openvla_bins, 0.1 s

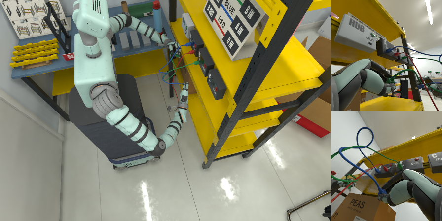R 115 -155 1158, 12 -78 62, 18 -60 -78, 9, tips 13 28 105, 17 50 105, 4 50 106. L 70 -370 1250, 24 95 -22, -61 32 72, 9, tips 13 -28 104, 19 -49 106, 4 -50 105. Base. Camera 1829, -5 -50 -86

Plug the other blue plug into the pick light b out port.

128 127 128 129 129 126 0 128 128 128 128 128 128 128 128 128 127 122 122 129 136 121 0 128 128 128 128 128 128 128 128 128 128 128 128
